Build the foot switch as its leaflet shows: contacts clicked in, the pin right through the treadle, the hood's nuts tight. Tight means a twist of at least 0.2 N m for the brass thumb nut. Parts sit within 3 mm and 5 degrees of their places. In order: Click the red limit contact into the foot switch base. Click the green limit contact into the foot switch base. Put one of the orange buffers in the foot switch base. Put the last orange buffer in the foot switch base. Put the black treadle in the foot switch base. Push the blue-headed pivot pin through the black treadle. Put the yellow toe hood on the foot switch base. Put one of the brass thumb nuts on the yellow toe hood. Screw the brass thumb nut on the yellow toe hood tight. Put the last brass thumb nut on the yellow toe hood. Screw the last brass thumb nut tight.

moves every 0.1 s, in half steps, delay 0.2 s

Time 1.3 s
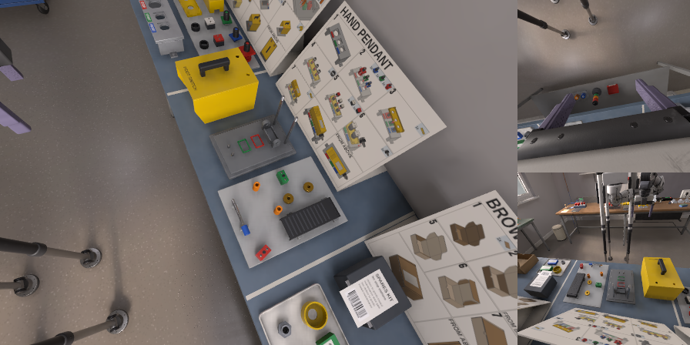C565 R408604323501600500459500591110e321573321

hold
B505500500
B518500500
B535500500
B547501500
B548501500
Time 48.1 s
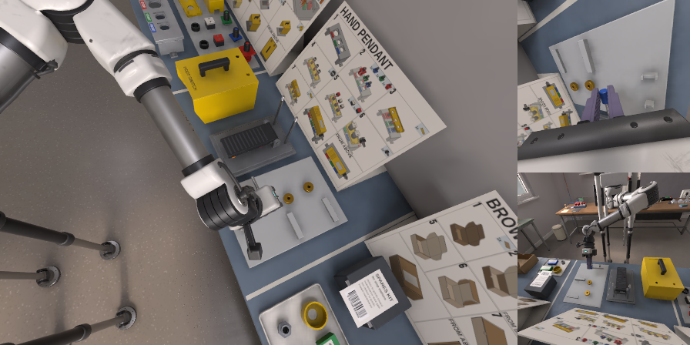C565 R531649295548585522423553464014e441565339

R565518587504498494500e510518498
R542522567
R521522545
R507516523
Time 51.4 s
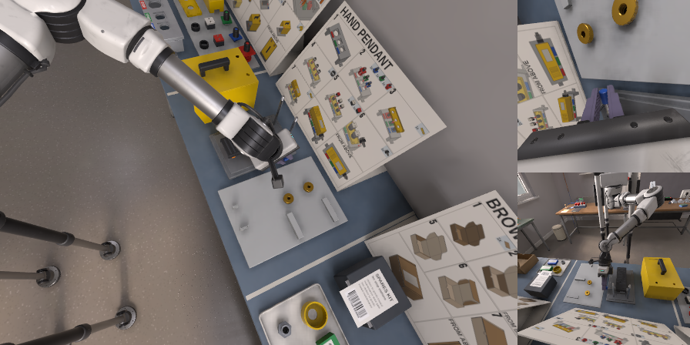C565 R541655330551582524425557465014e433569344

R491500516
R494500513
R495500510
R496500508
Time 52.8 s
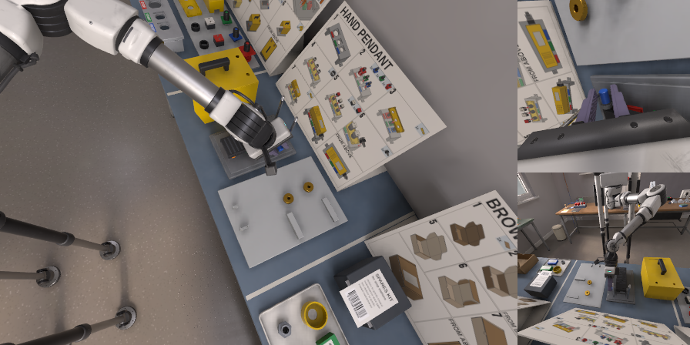C565 R537655337551582524425557465025e428568346

hold
R492480496
R483458496499498498500
R462438508492484495500
R443430524481466490519
R424434541470454483500e402468511
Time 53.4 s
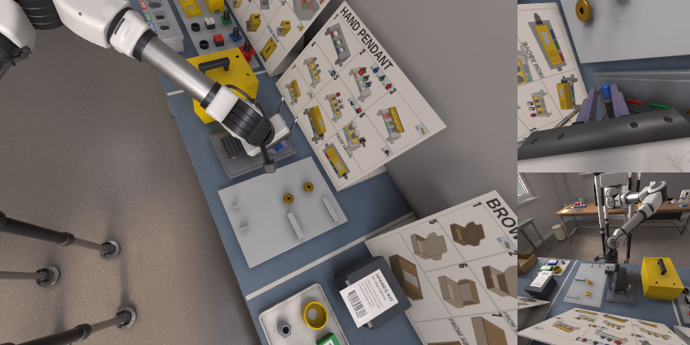C565 R534647337551582525428557460025e423564346

R415442553467446480500e388480510
R414450562464440477500e385496507
R418454567461438476500
R423456574459436477500
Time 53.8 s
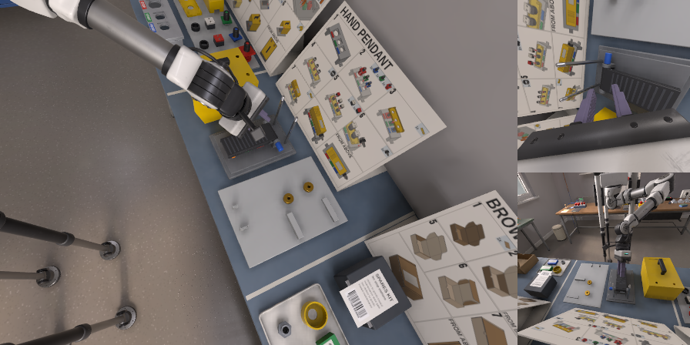C565 R519636346553581525452553430037e407559348

R426454577457436478500
R433454583459438477500
R439454589461440476500
R445460593464444479500
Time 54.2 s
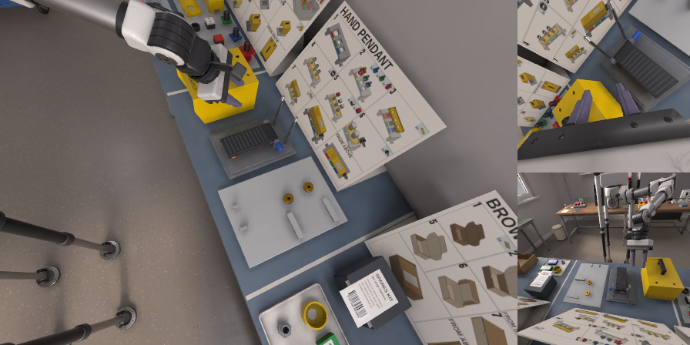C565 R502625364555580526504528404044e380562347

R453468592468452482500
R470490573477466485500
R486512548486478490500
R496516525
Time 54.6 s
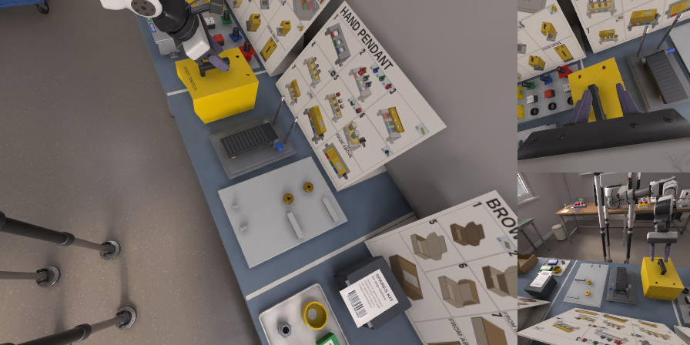C565 R492619382556578527539503408044e371566346

hold
hold
R499500498500500500500
hold
